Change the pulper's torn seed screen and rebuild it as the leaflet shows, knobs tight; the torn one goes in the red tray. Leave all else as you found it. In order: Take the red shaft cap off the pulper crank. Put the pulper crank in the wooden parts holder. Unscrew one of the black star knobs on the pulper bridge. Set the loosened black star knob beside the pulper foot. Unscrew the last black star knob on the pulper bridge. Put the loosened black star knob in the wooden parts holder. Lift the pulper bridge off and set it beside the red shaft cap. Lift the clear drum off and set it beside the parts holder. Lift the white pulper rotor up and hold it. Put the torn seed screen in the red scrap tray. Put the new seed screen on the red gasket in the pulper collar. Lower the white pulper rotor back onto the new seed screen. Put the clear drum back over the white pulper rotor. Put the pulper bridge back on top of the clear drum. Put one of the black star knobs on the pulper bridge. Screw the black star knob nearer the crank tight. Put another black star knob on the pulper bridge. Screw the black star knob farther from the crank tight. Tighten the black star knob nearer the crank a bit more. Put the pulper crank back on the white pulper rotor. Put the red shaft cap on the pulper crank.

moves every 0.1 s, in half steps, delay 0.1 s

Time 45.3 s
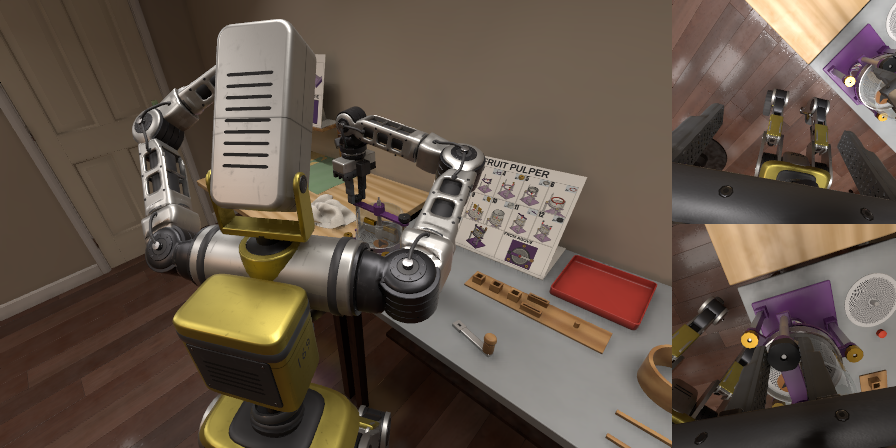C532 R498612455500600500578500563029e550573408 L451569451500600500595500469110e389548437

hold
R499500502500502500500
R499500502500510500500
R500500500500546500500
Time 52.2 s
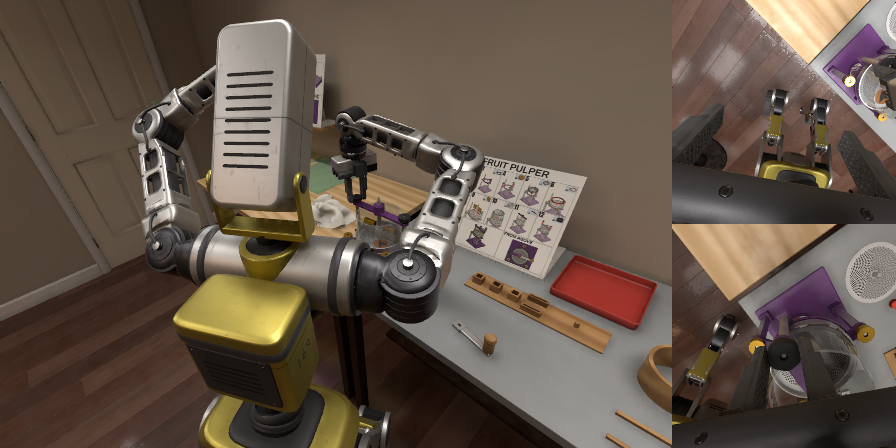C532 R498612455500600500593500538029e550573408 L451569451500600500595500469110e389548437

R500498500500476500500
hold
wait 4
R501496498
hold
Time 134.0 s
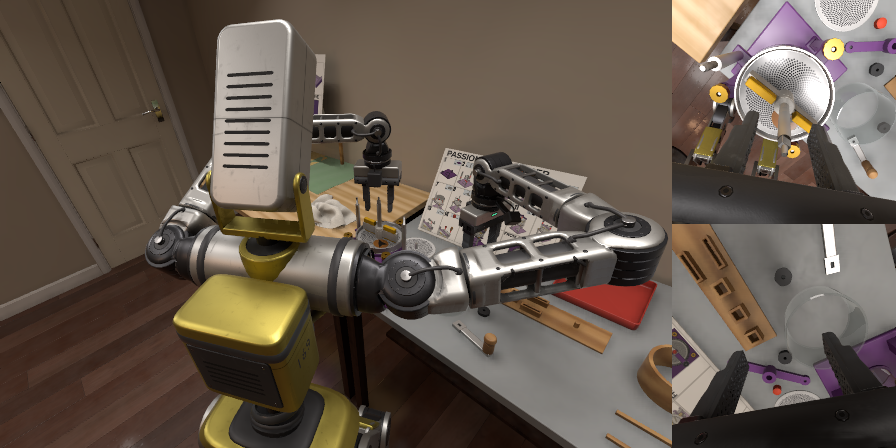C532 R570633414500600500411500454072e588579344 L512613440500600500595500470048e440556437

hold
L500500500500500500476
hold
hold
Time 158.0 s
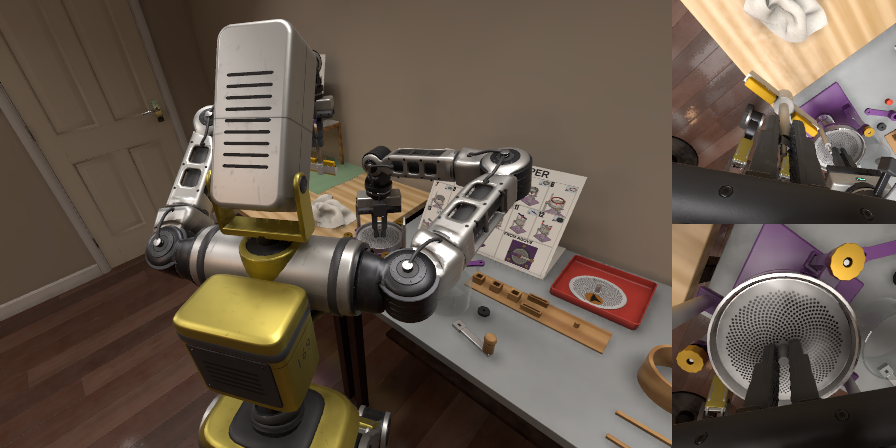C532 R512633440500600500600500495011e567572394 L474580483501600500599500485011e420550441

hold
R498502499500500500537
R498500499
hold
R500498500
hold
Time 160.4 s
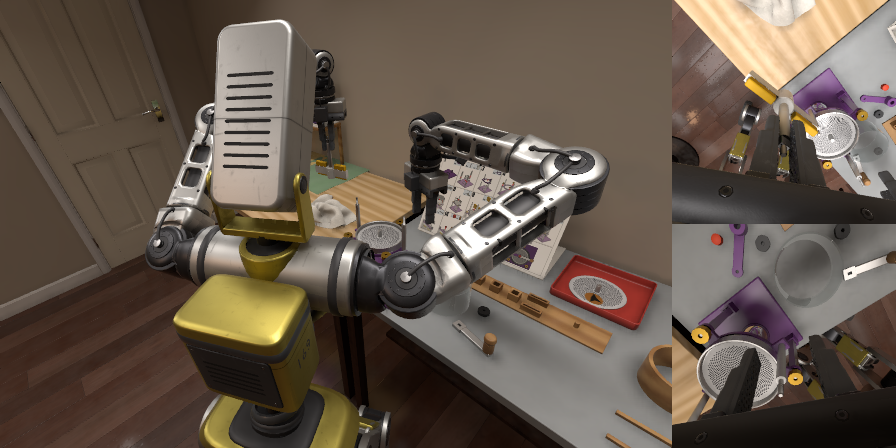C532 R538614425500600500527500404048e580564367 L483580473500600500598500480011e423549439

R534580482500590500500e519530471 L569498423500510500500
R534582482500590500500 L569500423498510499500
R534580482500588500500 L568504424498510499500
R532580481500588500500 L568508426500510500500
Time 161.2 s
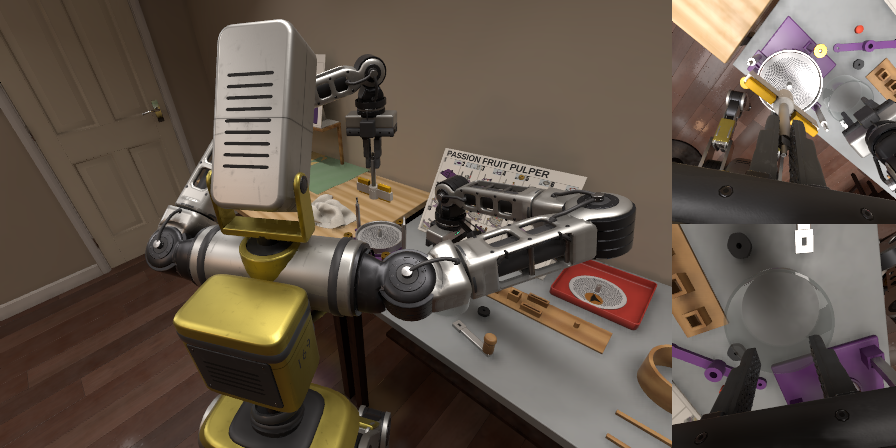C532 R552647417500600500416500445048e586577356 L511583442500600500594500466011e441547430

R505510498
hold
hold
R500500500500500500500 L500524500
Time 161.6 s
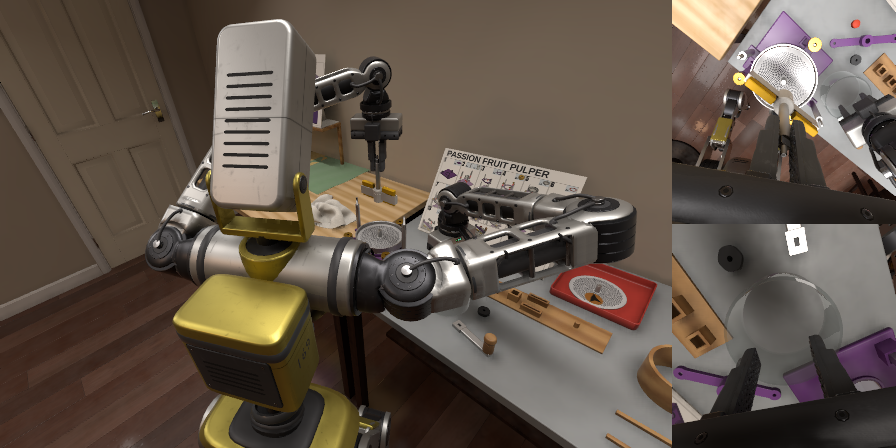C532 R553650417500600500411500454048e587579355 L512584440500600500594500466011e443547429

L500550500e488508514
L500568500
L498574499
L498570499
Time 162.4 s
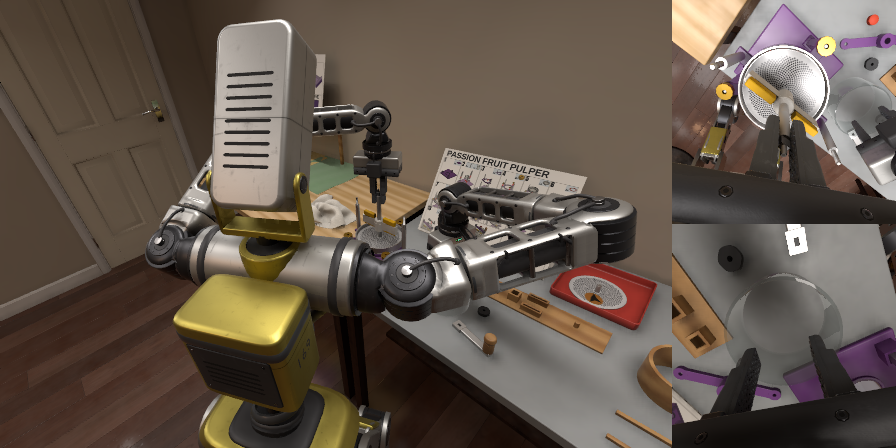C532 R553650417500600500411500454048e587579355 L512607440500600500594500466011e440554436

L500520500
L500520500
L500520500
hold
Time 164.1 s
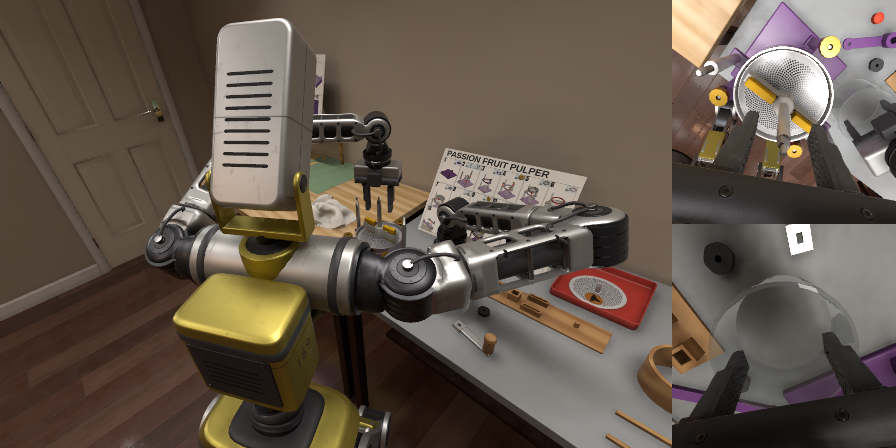C532 R553661417500600499411500454072e587583357 L512613440500600500594500465048e440556437

hold
hold
R500500500500500500531
hold
hold
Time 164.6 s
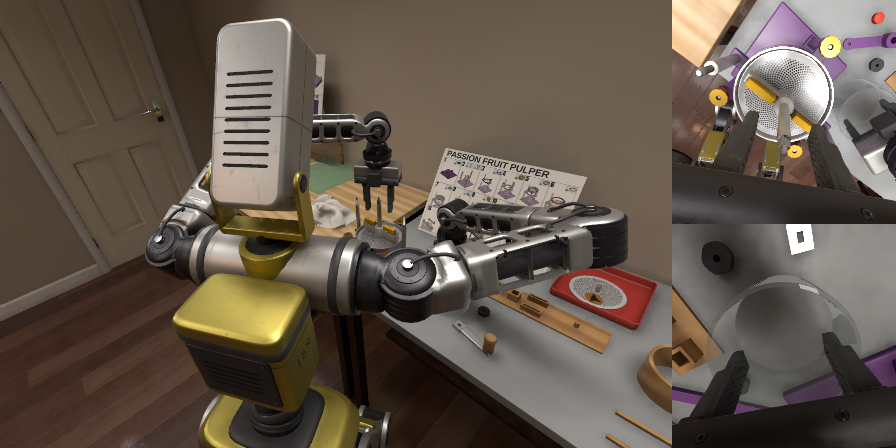C532 R553661417500600500411500454080e587583357 L512613440500600500594500465048e440556437

hold
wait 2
R500478500 L500468500
R500454500 L496438498
R499426502502490501500 L481426494e483464484
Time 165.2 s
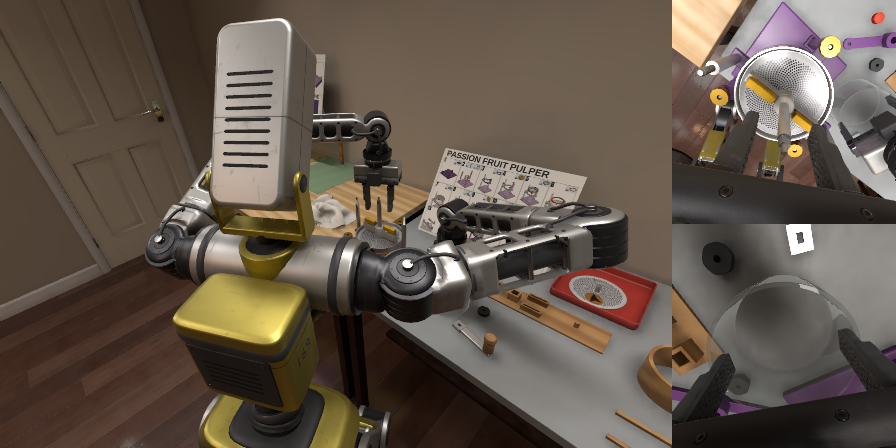C532 R553660417500600499411500454100e587583357 L512610440500600500594500465048e440555437

R500410500500478500500 L458436491e461462490
R500396500500470500500 L429460483e430468506
R500392500500464500500 L407486479e406476517
R499392502500460500500 L397498477e398480516
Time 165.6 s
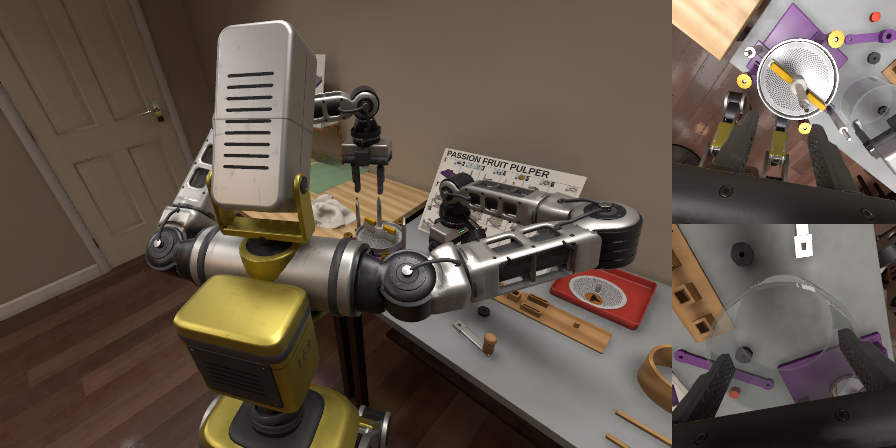C532 R554641417500600500418500442100e587579353 L504597438500600500594500465048e431548436

R499392502500460500500 L395500476e398486510
R500392500500460500500 L395500476e398494505
R500392500498460499500 L395500476e399500499
R495392502498460499500 L395502476e399504493
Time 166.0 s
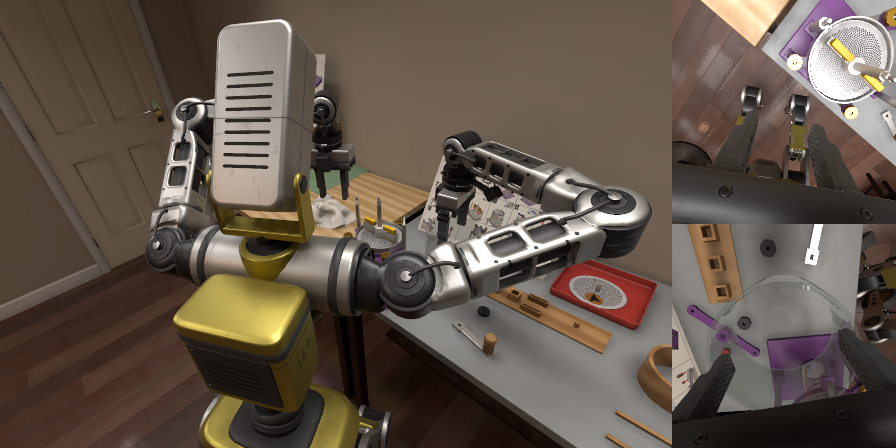C532 R554618417499600501439500421100e586572352 L481597433501600501594500465048e409545438

R488394508501458498500 L395502476e401510489
R472402516501452498500 L395500476e400516484
R452414526500448500500 L397500477e401522478
R432438539500448500500 L399502477e403528473
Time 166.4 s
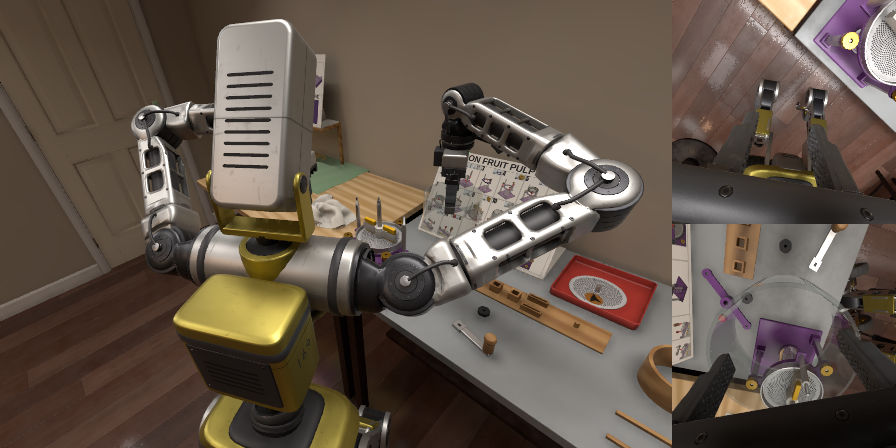C532 R551595418500600500468500405100e582563358 L459597428501600501594500465048e387546436

R417460548500452500500 L403500477e409532469
R409480551500456500500 L421500482e425532471
R407494552500458500500 L441502486e446528478
R409500551500460500500 L469502491e472516488
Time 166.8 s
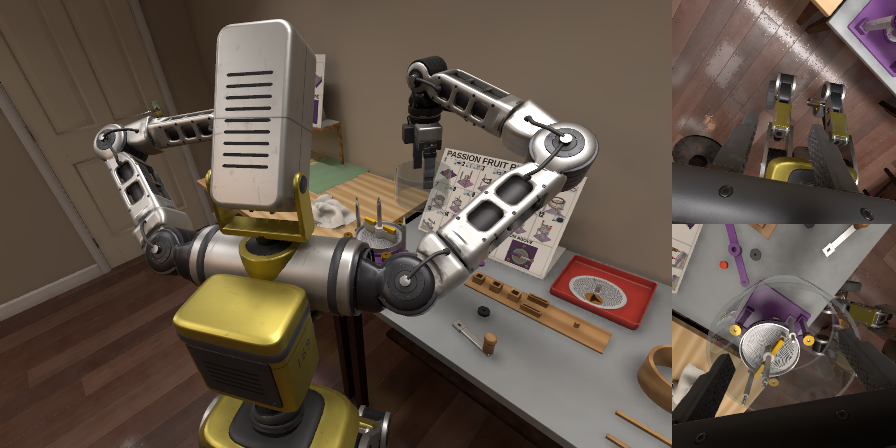C532 R534585428500600500504500400100e573554372 L439597423501600501594499465048e367553429

R415500549500464500500 L490500498e493504497
R429500540500472500500
R446500532502478501500
R472500516502488501500
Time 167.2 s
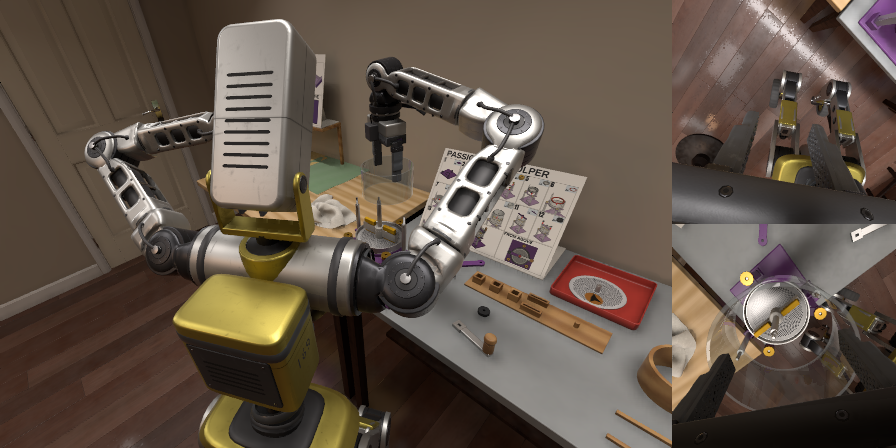C532 R516585438500600499531499405100e561550386 L435597423500600500594500465048e364555428

R491500505
hold
hold
R502522501
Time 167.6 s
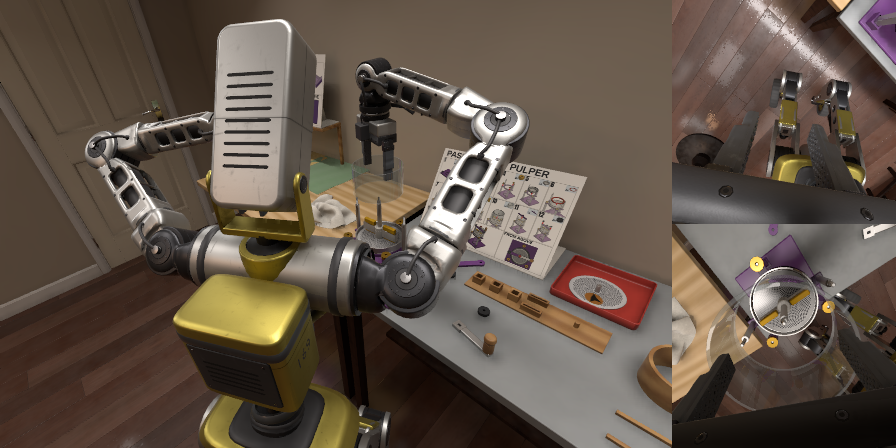C532 R512585440500600500536500407100e558550389 L435597423500600500594500465048e364555428

R502548501e513514499
R502568501e517520501
R500576500e518526503
R500584500e519534506
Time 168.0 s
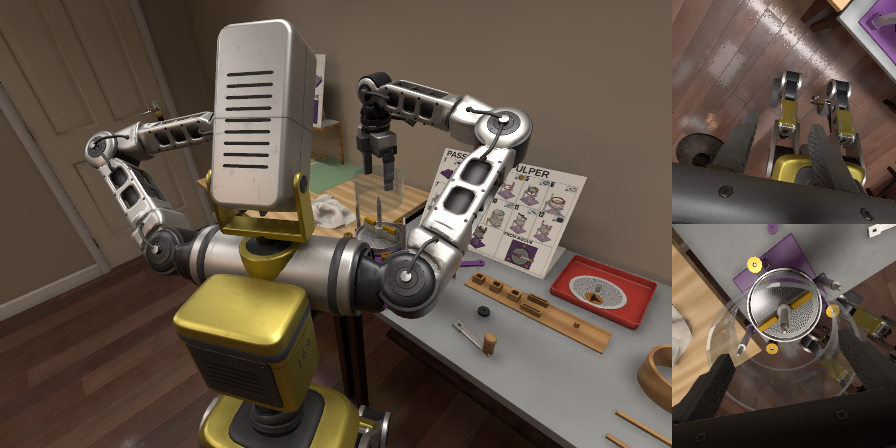C532 R512594440500600500536500407100e561553389 L435597423500600500594500465048e364555428

R500584500e517534507
R500572500e513528505
R500558500e509522504
R501542498
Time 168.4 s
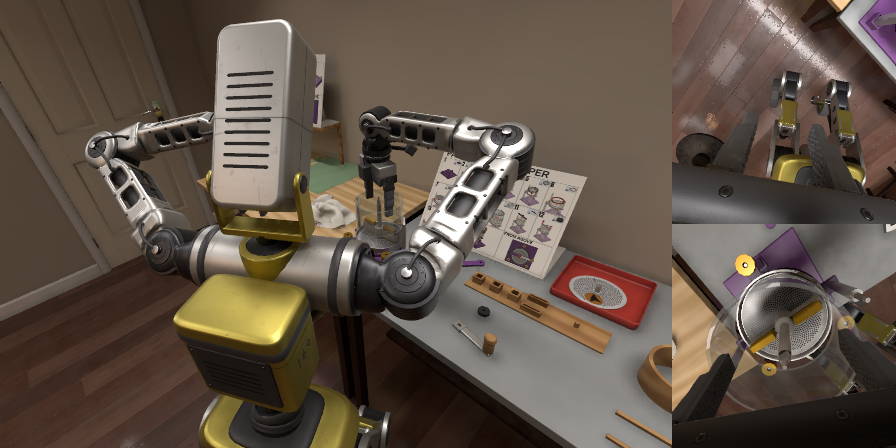C532 R512611440500600500536500407100e564560391 L435597423500600500594500465048e364555428

R500528500
R500520500
R500518500
R500512500
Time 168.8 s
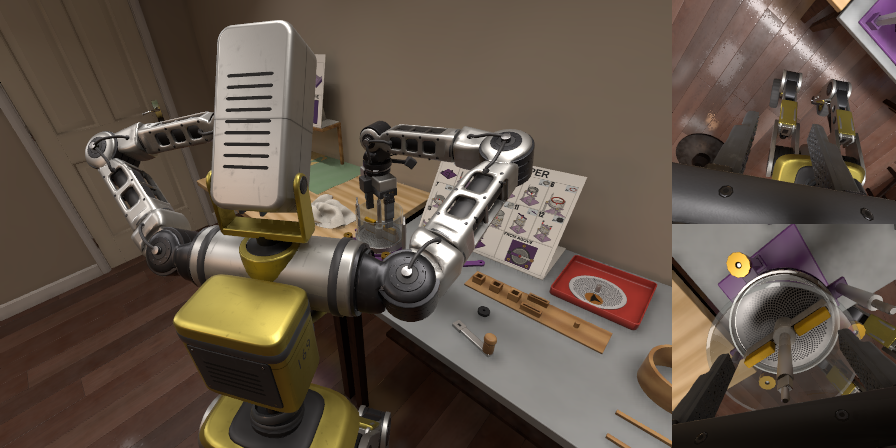C532 R512619440500600500536500407100e565563391 L435597423500600500594500465048e364555428

R500504500
hold
hold
R500500500500500500490
R500500500500500500490
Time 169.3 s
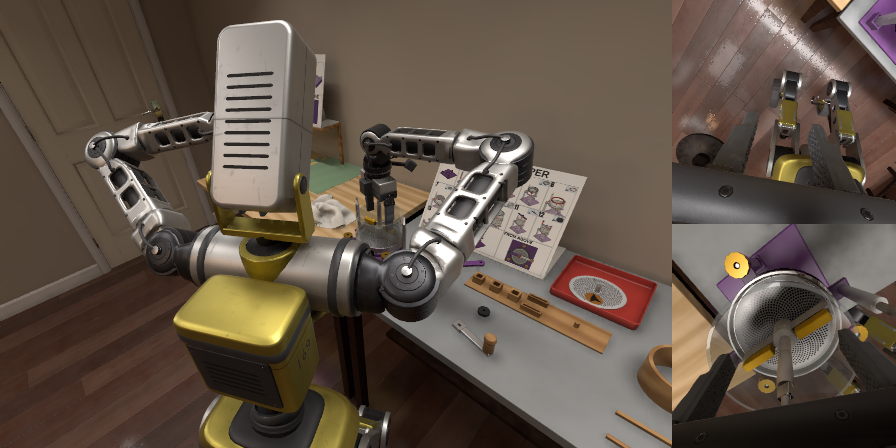C532 R512620440500600500536500407100e565563392 L435597422500600500594500465048e364555428

R500500500500500500490
R500500500500500500482
hold
hold
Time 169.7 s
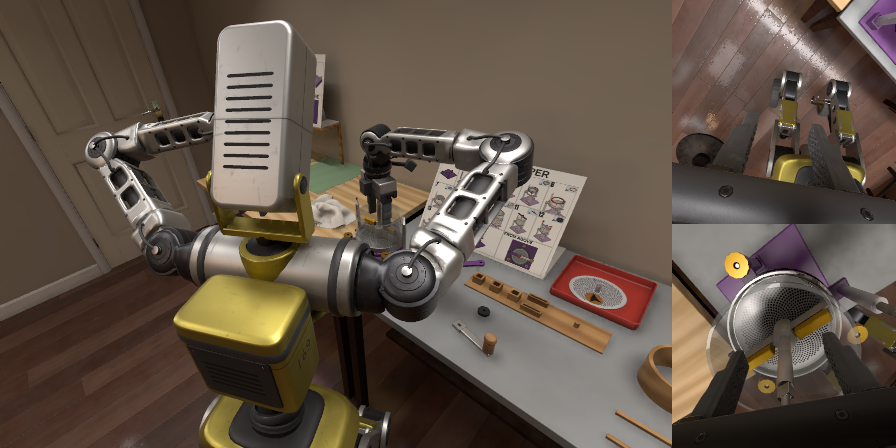C532 R512620440500600500536500407072e565563392 L435597423500600500594500465048e364555428

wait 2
R500466500500500500476
R500432500
R500414500
R506416500500504500500
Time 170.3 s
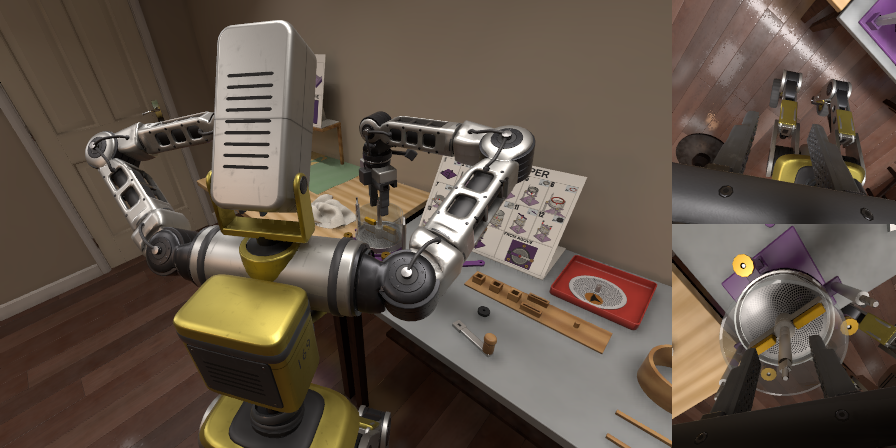C532 R512613440500600500536500407048e564561391 L435597423500600500594500465048e364555428

R536432506500520500500e500472478
R568454513500538500500
R592480519500552500500
R602502521500560500500
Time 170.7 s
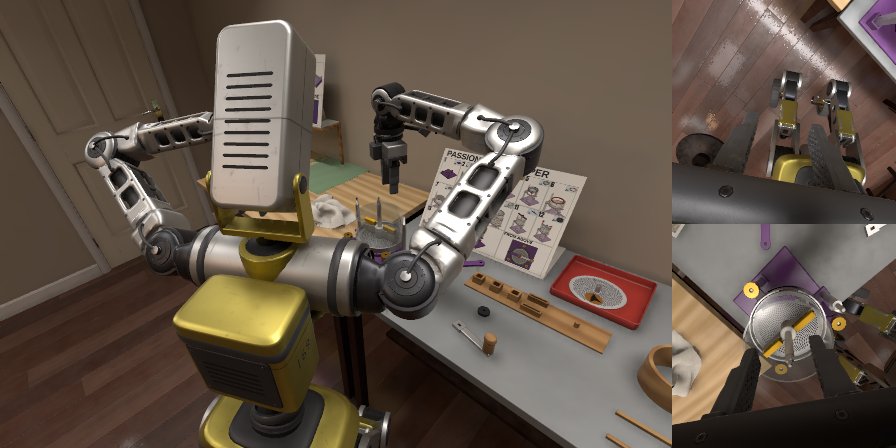C532 R522598442500600500517500401048e565556387 L435597422500600500594500465048e364555428

R602526521500568500500
R594546518500572500500
R582568517500570500500e525524482
R568584513501568498500
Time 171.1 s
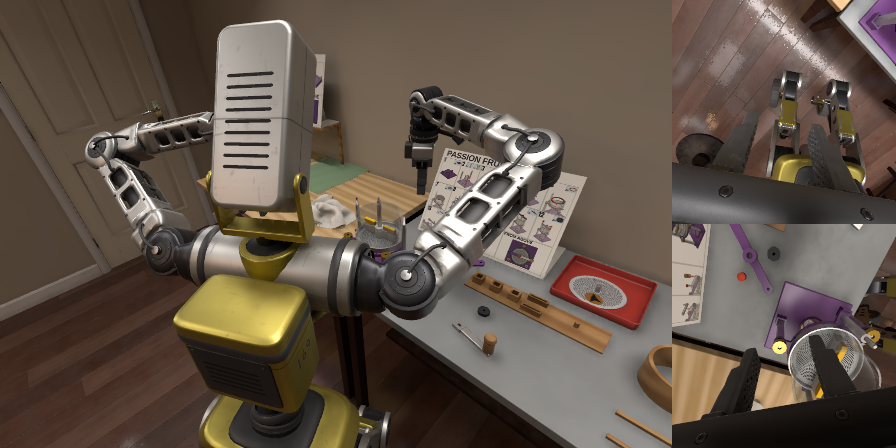C532 R543605446499600500466500406048e571560382 L435597423500600500594500465048e364555428

R554594512501566498500
R544600510500562500500
R540602508500562500500
R540602508501562498500
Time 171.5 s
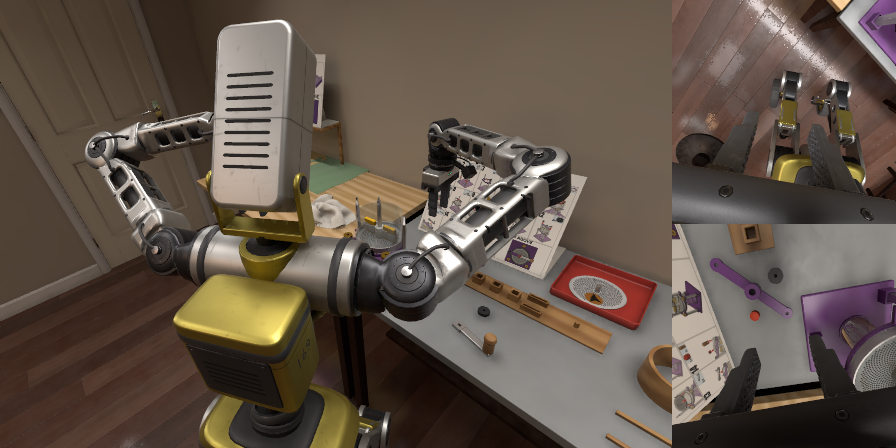C532 R554625449500600500426499433048e575567380 L435597423500600500594500465048e364555428

R540602508501560498500
R540602508502560501500e506534507
R540598508502560501500
R538592507501556498500
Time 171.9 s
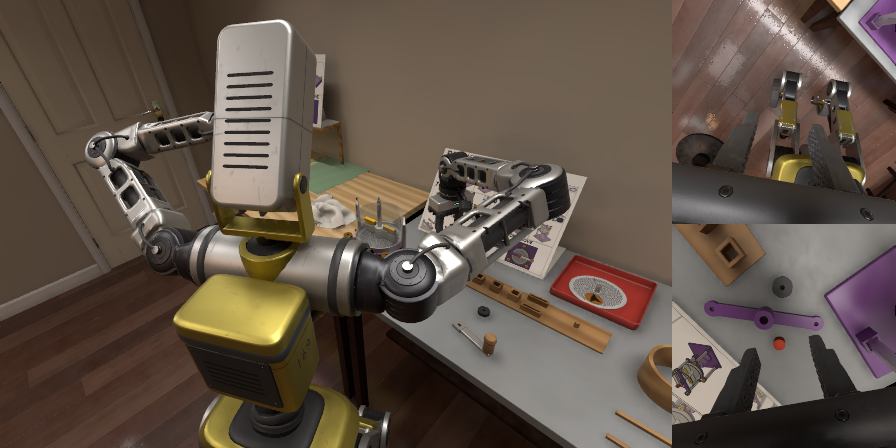C532 R563647450500600500404500473048e577575381 L435597423500600500594500465048e364555428

R530578506501546498500
R522558505502534501500
R512530503500520500500
hold
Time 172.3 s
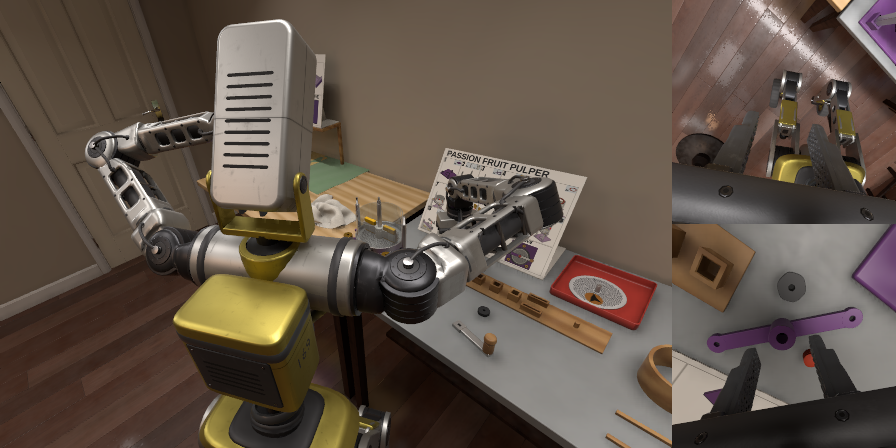C532 R569662452500600500400500502048e577583384 L435597423500600500594500465048e364555428

R500500500
hold
R500502500
R500520500
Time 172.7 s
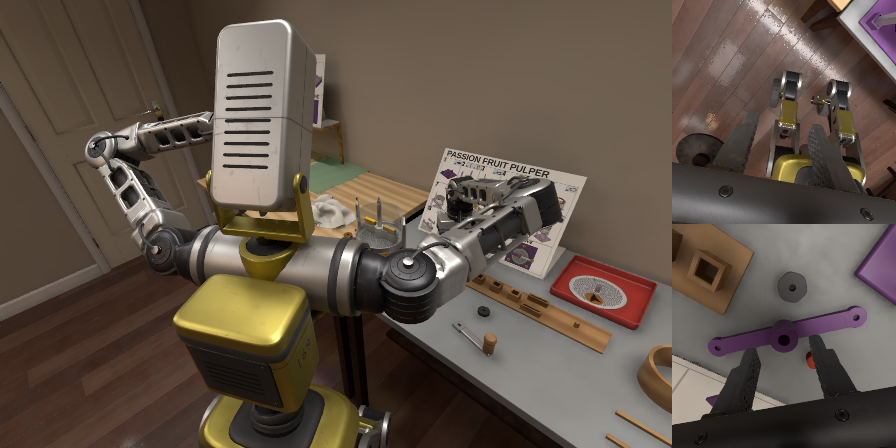C532 R569663452500600500400500505048e577583384 L435597423500600500594500465048e364555428

R501540498502498501500
R501546498
R500538500500500500500
R498520499
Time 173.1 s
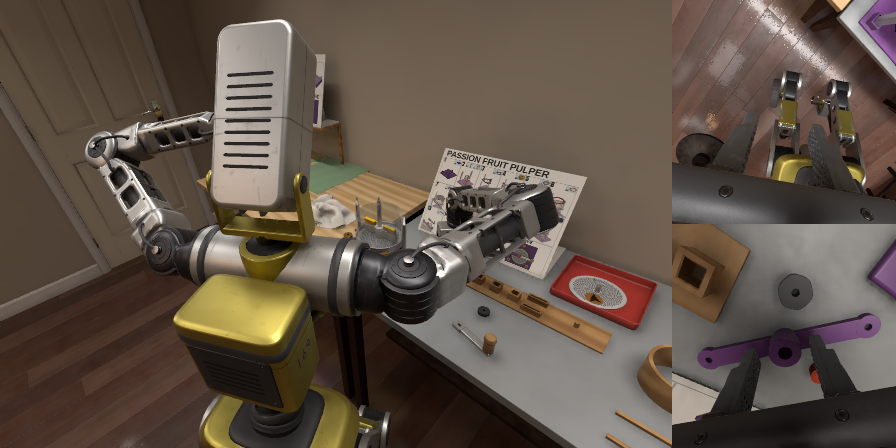C532 R569671451500600500400500504048e577587385 L435597423500600500594500465048e364555428

R500506500
hold
hold
R500500500500500500460
R500500500500500500460
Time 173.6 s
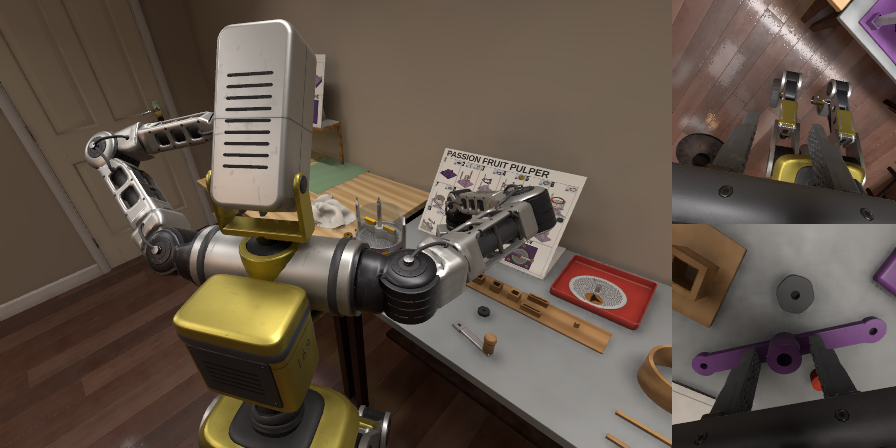C532 R569672451500600500400500504048e576588386 L435597423500600500594500465048e364555428

R500500500500500500461
hold
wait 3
R500478500
R498452499500496500500
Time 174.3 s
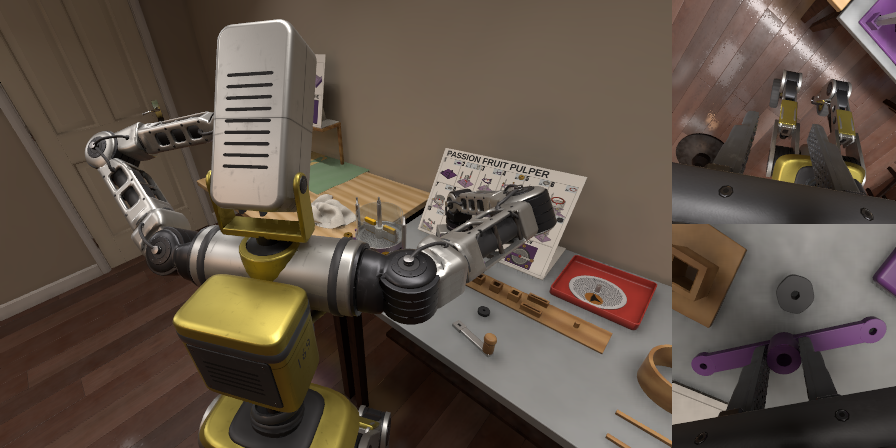C532 R569672451500600500400500504029e576588386 L435597423500600500594500465048e364555428

R490422498500480500500
R476406494500458500500e504454486
R466396494500440500500e501448481
R462394493500432500500
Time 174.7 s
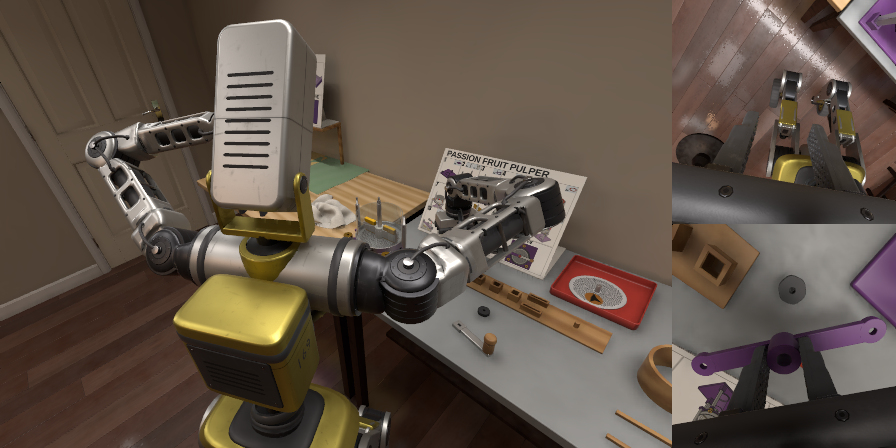C532 R567658451500600501401500489029e578581383 L435597423500600500594500465048e364555428

R460394492500428500500
R460394492497426501500
R460394492498426499500
R457396493500426500500
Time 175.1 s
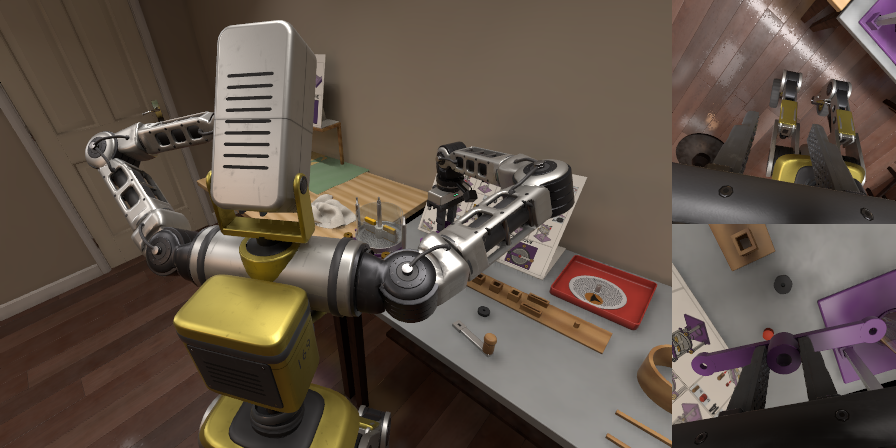C532 R559635449500600501420500440029e577572379 L435597423500600500594500465048e364555428

R457396493500426500500e484458502
R454398492497424501500
R444404490498422499500
R434414488500418500500
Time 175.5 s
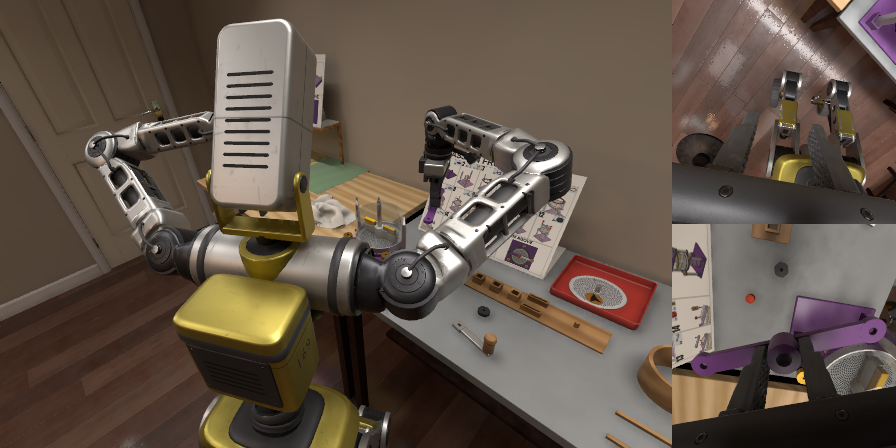C532 R551615448500600501458501409029e574563380 L435597423500600500594500465048e364555428

R418432483500414500500
R404452482500416500500e469474522
R397476481500422500500e468478526
R398492479499428502500
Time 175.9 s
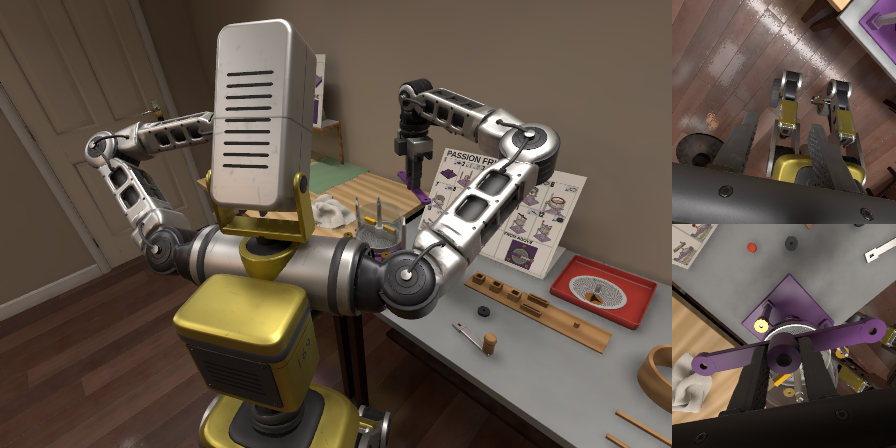C532 R532597444500600500526500404029e568557383 L435597423500600500594500465048e364555428

R414500482499442502500
R436500488500458500500
R466500494500478500500
hold
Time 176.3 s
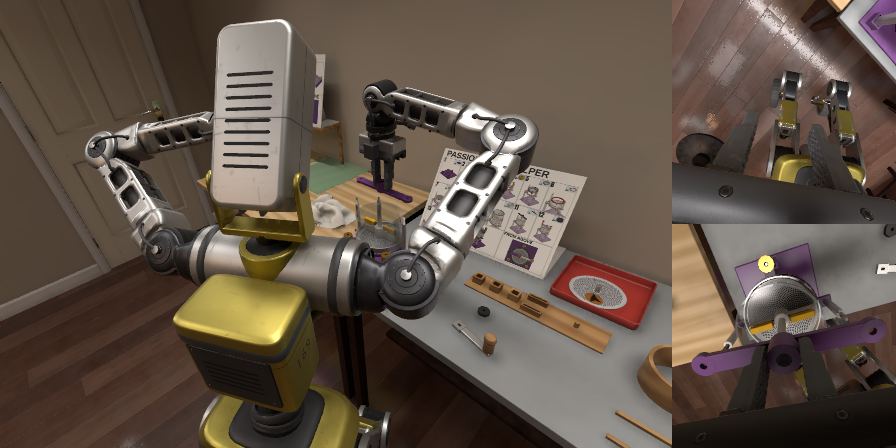C532 R513596440500600500565500424029e562555389 L435597423500600500594500465048e364555428

R500500500
hold
R500504500
R500524500
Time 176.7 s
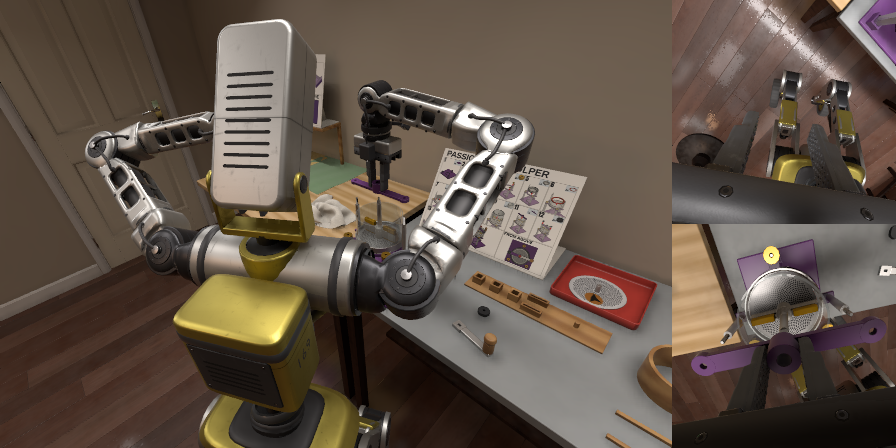C532 R512596440500600500567500426029e562555390 L435597423500600500594500465048e364555428

R501544498
R503544499
R500534500
R500526500
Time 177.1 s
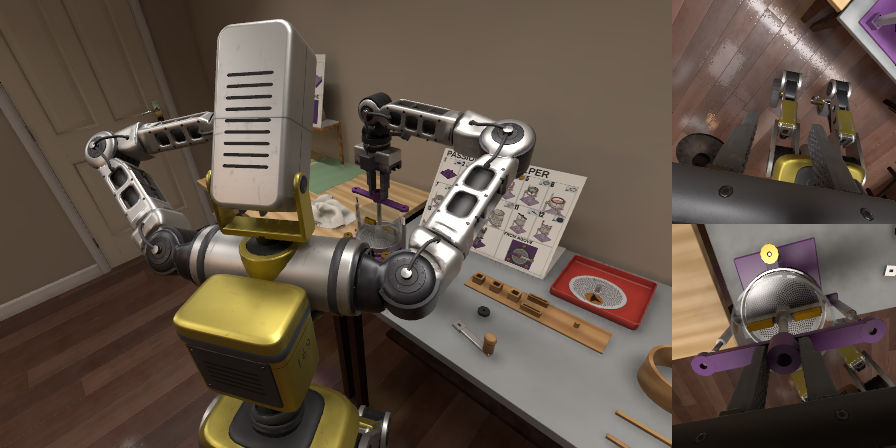C532 R512602440500600500567500426029e564558390 L435597423500600500594500465048e364555428

R500524500e502504501
R500522500e503504499
R500522500e502506501
R500522500
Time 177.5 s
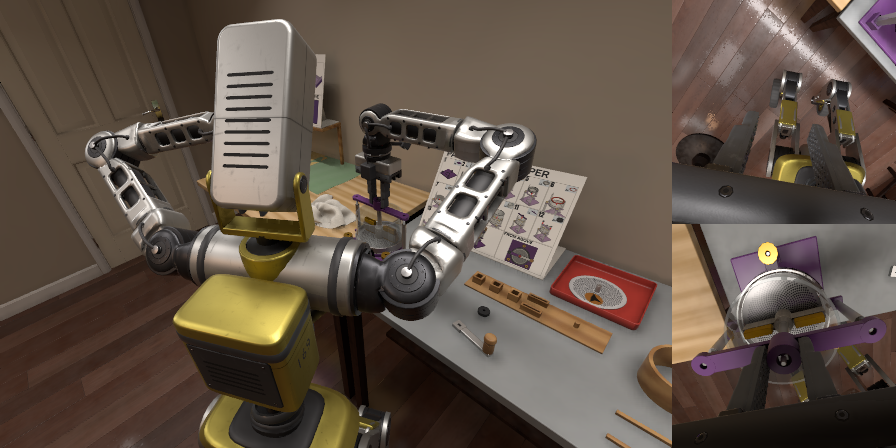C532 R512609440500600500567500426029e564560391 L435597423500600500594500465048e364555428

R500520500
R500512500
hold
hold
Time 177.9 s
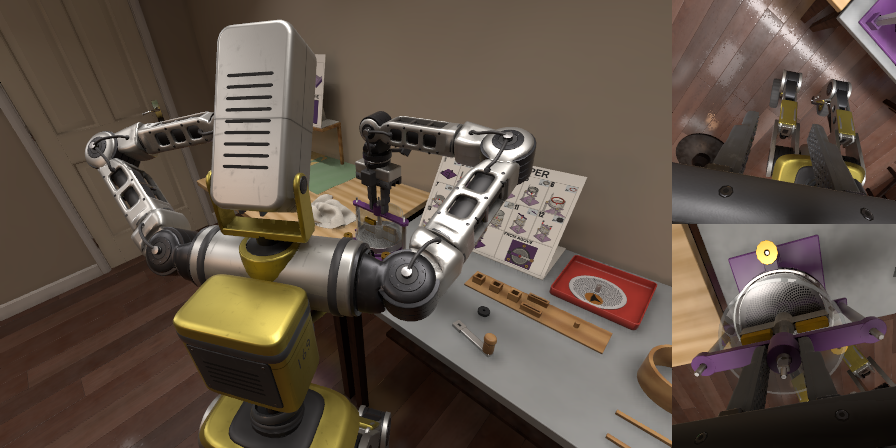C532 R512613440500600500567500426029e565562391 L435597423500600500594500465048e364555428

R500502500500500500519
R500500500
hold
hold
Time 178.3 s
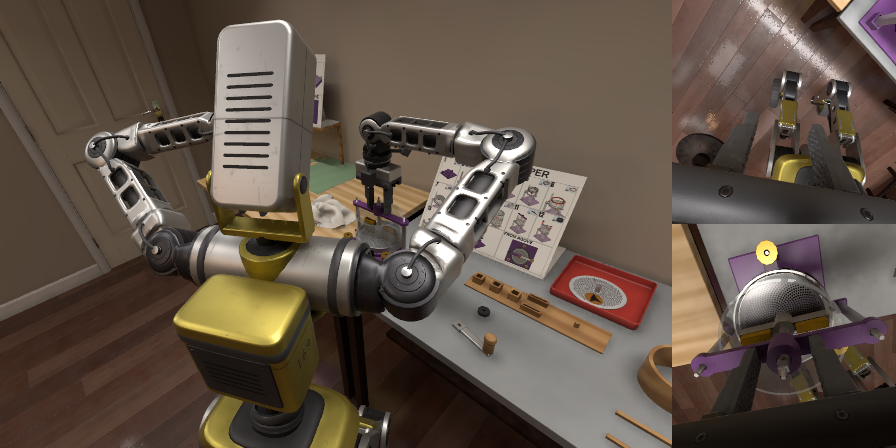C532 R512613440500600500567500426048e565562391 L435597423500600500594500465048e364555428

hold
hold
R500466500
R503434497
R515422489500510500500
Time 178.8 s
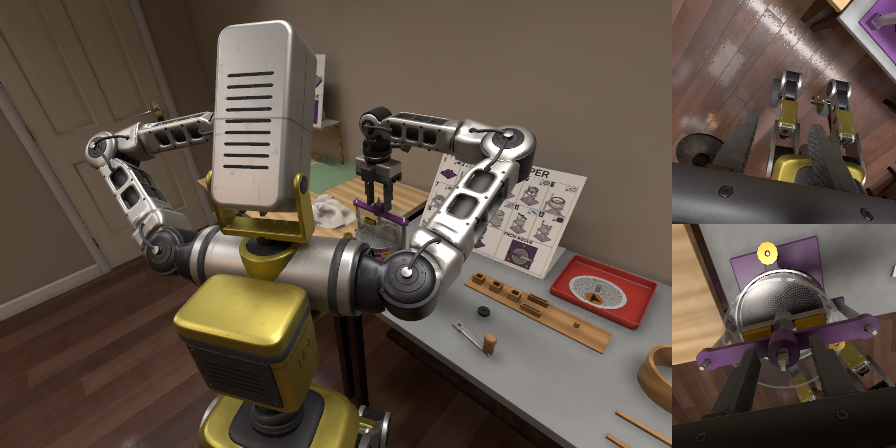C532 R512608440500600500567500426048e564561391 L435597423500600500594500465048e364555428

R535430478500524500500
R560464464500544500500e534486445
R576504452499560502500e551504430
R578544452499566502500e555524430
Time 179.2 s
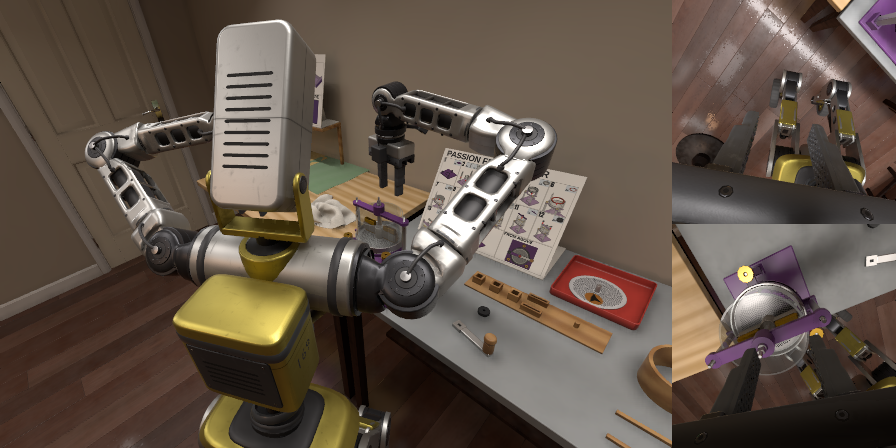C532 R522597434500600500548501412048e568556383 L435597423500600500594500465048e364555428

R572568456498566499500
R564578460498564499500
R561582463500562500500
R558586464500562500500
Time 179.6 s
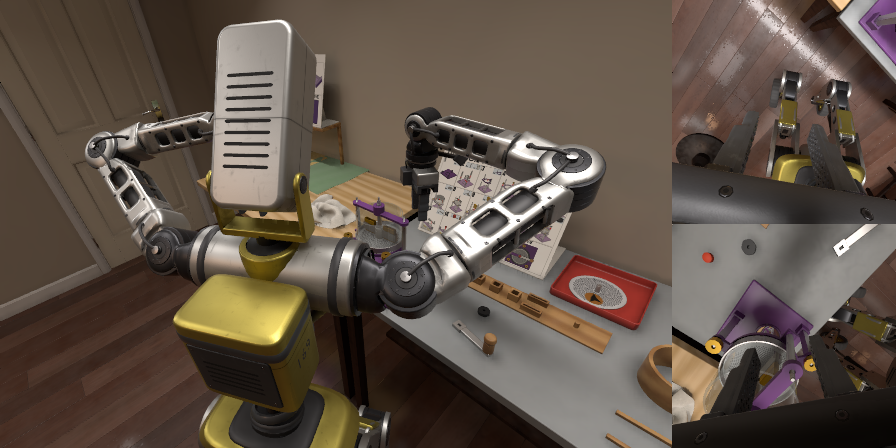C532 R537611425499600500501500400048e579563369 L435597423500600500594500465048e364555428

R558586464498562499500
R558584464500562500500e522542442
R558584464500560500500
R557584463500560500500
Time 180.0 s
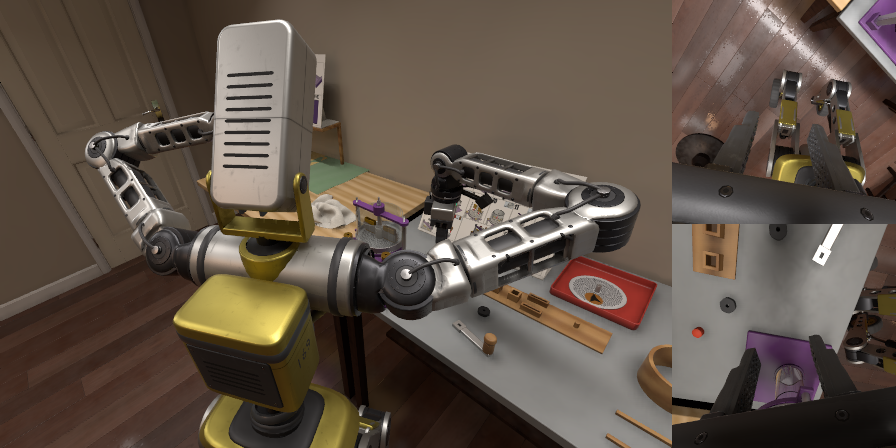C532 R549630417499600500456500410048e586573356 L435597423500600500594500465048e364555428

R558586464500560500500
R558586466501560498500
R558584466501560498500
R556582465500560500500
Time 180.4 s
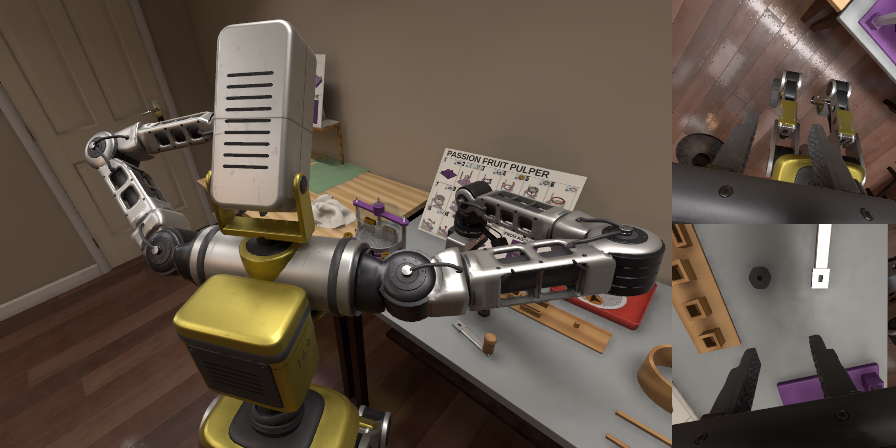C532 R562649409500600501421500439048e588584343 L435597423500600500594500465048e364555428

R553578466500556500500
R545566471500546500500
R534548480500534500500
R517526490500520500500
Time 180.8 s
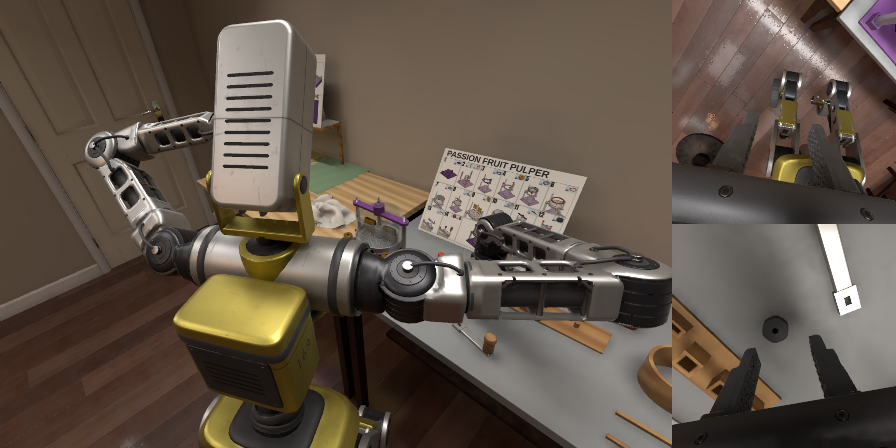C532 R572664402499600500404500473048e588590335 L435597423500600500594500465048e364555428

R506508496
hold
hold
hold
hold
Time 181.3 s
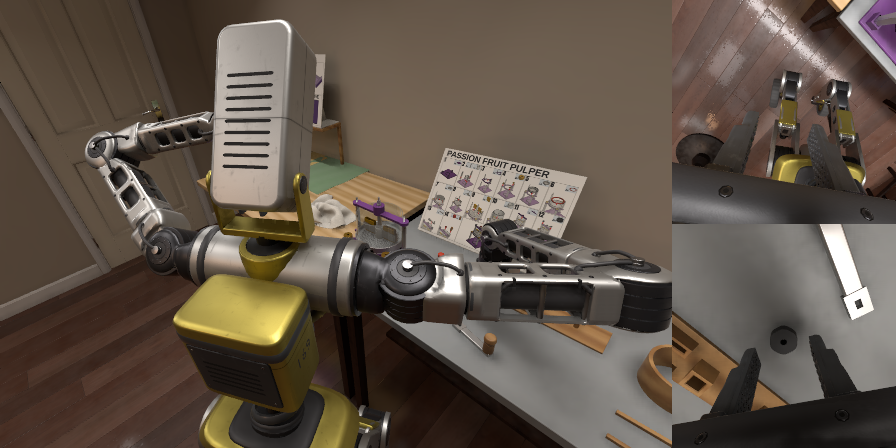C532 R574666401500600501402500479048e587591333 L435597423500600500594500465048e364555428

R499500502
R498500504
R499500502
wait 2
R501516498
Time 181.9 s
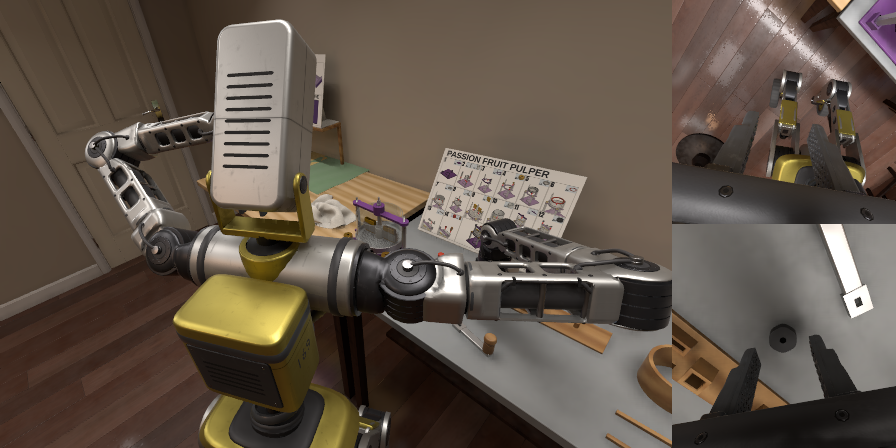C532 R574666402500600501402500478048e588591334 L435597423500600500594500465048e364555428

R501534498498500499500
R501538498
R500532500
R500520500
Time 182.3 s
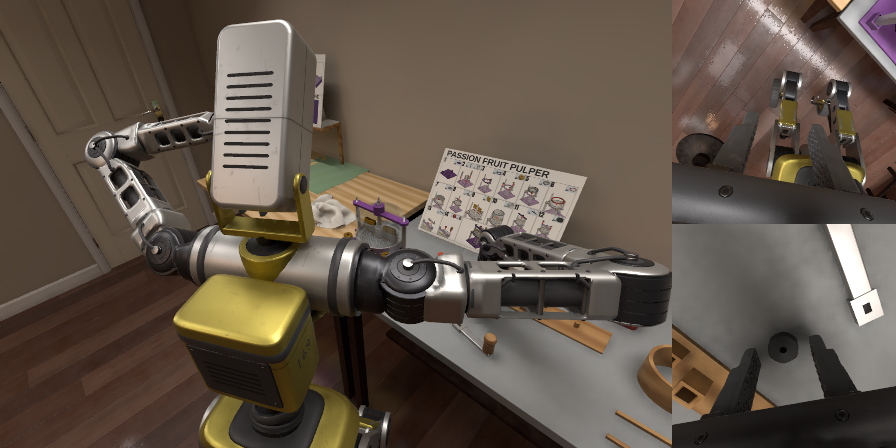C532 R574672402500600500402500479048e588591336 L435597423500600500594500465048e364555428

hold
hold
hold
hold
R501500498500500500460
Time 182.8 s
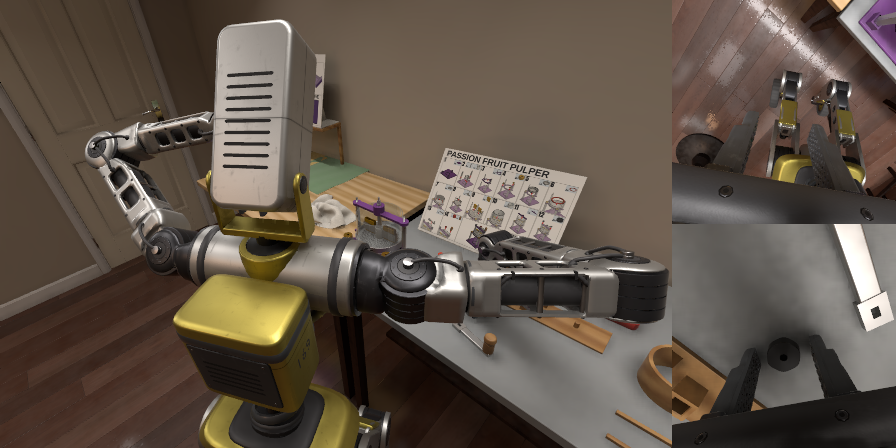C532 R574674402500600500402500478048e588591337 L435597423500600500594500465048e364555428

R501500498500500500460
R501500498500500500460
R500500500500500500490
R500500500500500500490
R500500500500500500490
